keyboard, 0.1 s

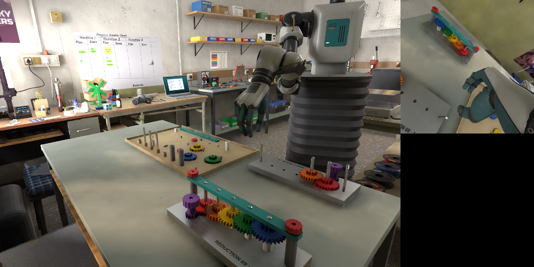R 152 205 679, 2 100 3, -71 3 -70, 36, tips 15 22 124, 23 72 125, 6 73 125, -10 40 66, -21 39 60. Base. Camera 1160, -1 30 95, 100 3 0

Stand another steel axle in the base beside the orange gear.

> a8 r1 w5 e2
